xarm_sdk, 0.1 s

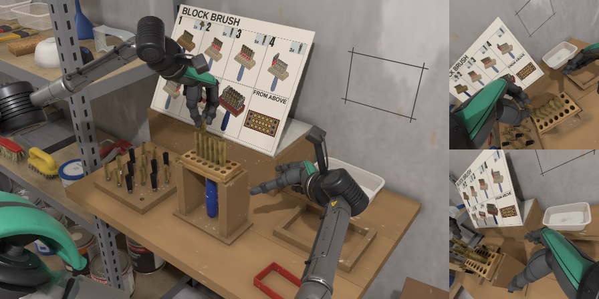R 615 -166 146, -19 86 -47, 98 13 -17, 96, tips 15 -12 123, 21 106 124, 4 106 125, -12 107 122, -28 104 102. L 592 -7 246, 0 0 -100, -100 4 0, 5, tips 15 -36 124, 24 -57 126, 6 -55 125, -10 -43 56, -22 -42 51. Base. Camera -27 -575 692, 66 54 -53, 63 -78 -1
right.set_servo_cartesian([614.9, -165.8, 146.2, -159.9, -60.0, 79.7])
right.set_gripper_position(850)
right.move_thumb(15.0, -12.0, 123.1)
right.move_index(21.1, 105.7, 124.2)
right.move_middle(4.0, 106.2, 125.3)
right.move_ring(-12.5, 106.7, 121.6)
right.move_little(-28.1, 104.4, 102.2)
left.set_servo_cartesian([592.3, -7.1, 245.8, 179.9, 0.0, -92.3])
left.set_gripper_position(42)
left.move_thumb(14.7, -36.4, 124.4)
left.move_index(23.6, -56.9, 125.6)
left.move_middle(5.9, -55.3, 125.5)
left.move_ring(-10.2, -42.6, 55.7)
left.move_little(-22.0, -41.6, 50.9)
base.move(0.0, 0.0, 0.0)

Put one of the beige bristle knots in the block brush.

right.set_servo_cartesian([614.7, -165.5, 146.4, -159.9, -60.0, 79.8])
right.move_thumb(14.9, -11.9, 123.1)
right.move_index(21.1, 105.6, 124.3)
right.move_middle(3.9, 106.2, 125.3)
right.move_ring(-12.6, 106.7, 121.6)
right.move_little(-28.2, 104.3, 102.2)
left.set_servo_cartesian([593.4, -6.7, 246.1, 179.8, 0.0, -99.1])
left.set_gripper_position(0)
left.move_thumb(16.7, -47.6, 121.3)
left.move_index(22.6, -50.1, 122.7)
left.move_middle(5.9, -51.5, 123.5)
left.move_ring(-10.7, -42.1, 56.2)
left.move_little(-21.4, -40.8, 51.5)
base.move(-0.1, 0.0, 0.0)
